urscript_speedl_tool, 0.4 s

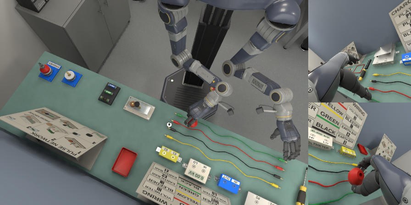R 182 1096 293, -26 95 -18, -77 -31 -55, 47, tips 15 14 125, 24 77 125, 6 75 125, -10 40 59, -21 40 53. L 548 989 141, 8 87 -49, -14 50 85, 96, tips 15 12 123, 21 -106 124, 4 -106 125, -13 -107 122, -28 -104 102. Base. Camera 1181, -2 94 34, 100 2 0

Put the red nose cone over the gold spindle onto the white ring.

speedl(in_tool([0.000, 0.010, -0.028, -0.14, 0.00, 0.00]), a=5) # right
rq_move(169) # right
set_thumb([0.000, 0.000, 0.000]) # right
set_index([0.000, 0.000, 0.000]) # right
set_middle([0.000, 0.000, 0.000]) # right
set_ring([-0.001, 0.008, -0.008]) # right
set_little([-0.001, 0.002, -0.003]) # right
speedl(in_tool([0.000, 0.000, 0.000, 0.00, 0.00, 0.00]), a=5) # left
rq_move(0) # left
set_thumb([0.000, 0.000, 0.000]) # left
set_index([0.000, 0.000, 0.000]) # left
set_middle([0.000, 0.000, 0.000]) # left
set_ring([0.000, 0.000, 0.000]) # left
set_little([0.000, 0.000, 0.000]) # left
set_base([0.000, 0.000, 0.000])
